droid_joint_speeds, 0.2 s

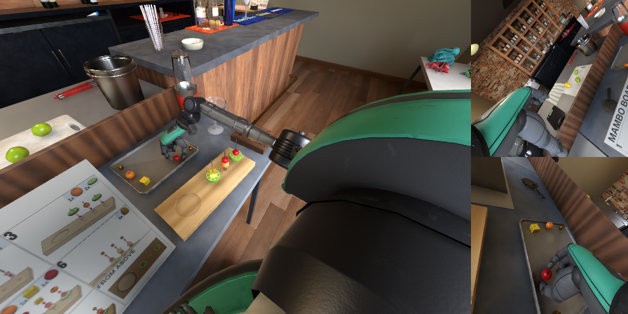R joints 42 35 -33 76 74 -73 -43, 544 -197 23, -7 3 -100, 51 86 -1, 18, tips 15 24 124, 15 70 125, 6 43 75, -10 40 66, -21 39 60. L joints 84 121 -39 123 115 -67 -7, 320 422 454, 35 10 -93, -91 28 -31, 96, tips 15 12 123, 21 -106 124, 4 -106 125, -13 -107 122, -28 -104 102. Torso joints 332. Base. Head -43 46. Camera 79 -55 508, 48 -47 -74, -68 -73 3

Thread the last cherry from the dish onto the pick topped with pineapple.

[0.00, 0.00, 0.00, 0.00, 0.00, 0.00, 0.00, 0.88, -0.001, 0.006, 0.000, -0.002, -0.006, 0.000, 0.000, 0.000, 0.000, 0.000, 0.000, 0.000, 0.000, 0.000, 0.000, 0.00, 0.00, 0.00, 0.00, 0.00, 0.00, 0.00, 0.00, 0.000, 0.000, 0.000, 0.000, 0.000, 0.000, 0.000, 0.000, 0.000, 0.000, 0.000, 0.000, 0.000, 0.000, 0.000, 0.000, 0.000, 0.000, 0.00, 0.00, 0.00]
